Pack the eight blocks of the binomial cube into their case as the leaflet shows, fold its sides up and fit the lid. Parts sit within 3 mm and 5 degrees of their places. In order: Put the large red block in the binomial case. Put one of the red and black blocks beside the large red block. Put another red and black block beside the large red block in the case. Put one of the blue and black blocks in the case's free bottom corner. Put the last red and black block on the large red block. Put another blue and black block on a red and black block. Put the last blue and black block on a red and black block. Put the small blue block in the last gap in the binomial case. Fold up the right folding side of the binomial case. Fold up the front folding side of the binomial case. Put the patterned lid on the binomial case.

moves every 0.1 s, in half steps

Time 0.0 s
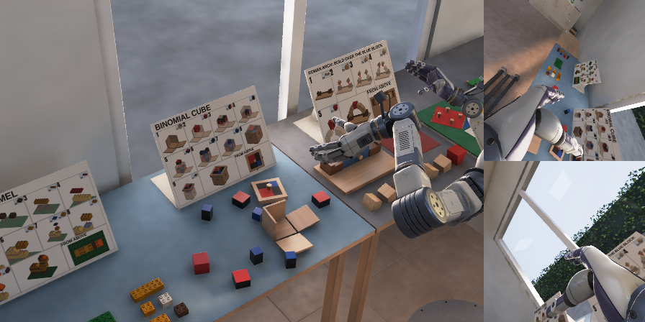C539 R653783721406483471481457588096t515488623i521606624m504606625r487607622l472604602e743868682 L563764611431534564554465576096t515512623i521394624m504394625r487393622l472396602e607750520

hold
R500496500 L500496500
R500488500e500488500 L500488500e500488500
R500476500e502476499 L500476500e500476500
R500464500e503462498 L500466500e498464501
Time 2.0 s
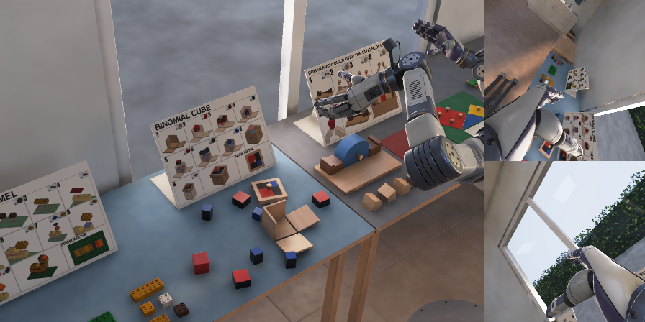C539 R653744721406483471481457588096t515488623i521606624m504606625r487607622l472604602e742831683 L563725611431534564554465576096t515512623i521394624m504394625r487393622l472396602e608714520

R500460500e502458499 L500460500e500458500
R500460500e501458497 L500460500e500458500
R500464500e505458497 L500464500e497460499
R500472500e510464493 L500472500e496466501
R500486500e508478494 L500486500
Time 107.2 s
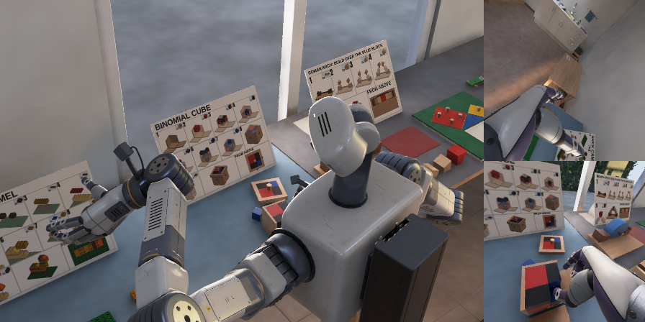C539 R548846627456589504509500600027t515518624i515577625m506544574r490540566l478539559e648802582 L421716487423534554543465583096t515512623i521394624m504394625r487393622l472396602e478703403

R479466523499458496500
R472472526499460496500e503444565
R466478525501460497500e495450561
R463484524501460497500
R462490525501460497500
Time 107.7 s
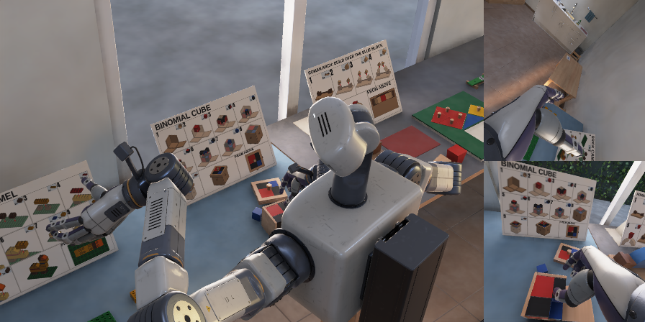C539 R540840633460591489474500597026t515519624i515575625m506544574r490540566l478539559e648789597 L421716487423534554543465583096t515512623i521394624m504394625r487393622l472396602e478703403

R461494528501460497500
R460500526502460496500
R459504525502460496500
R461510521502460496500
R461514521503460498500
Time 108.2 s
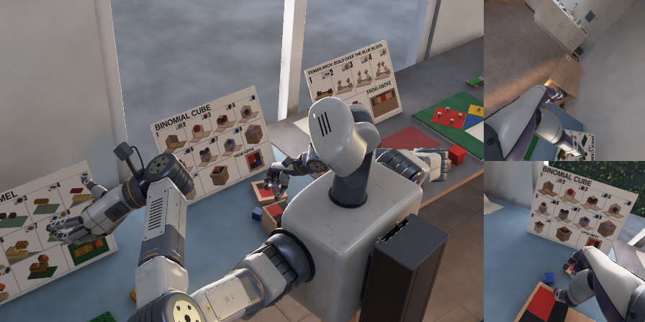C539 R530841639470593478442500581026t515519624i515575625m506544574r490540566l478539559e640785607 L421716487423534554543465584096t515512623i521394624m504394625r487393622l472396602e478703403

R463522517503460498500
R468528514503462498500
R473536510503462498500
R479540504503462498500
R487538502503468498500
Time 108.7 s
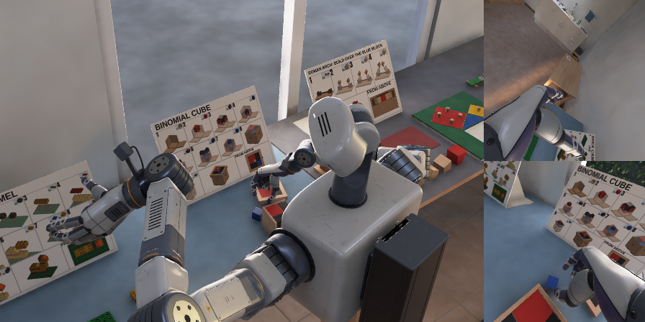C539 R523850641480594472418500557026t515519624i515575625m506544574r490540566l478539559e629787612 L421716487423534554543465584096t515512623i521394624m504394625r487393622l472396602e478703403

R492532498502478499500
R496520498
hold
hold
hold
R500518500
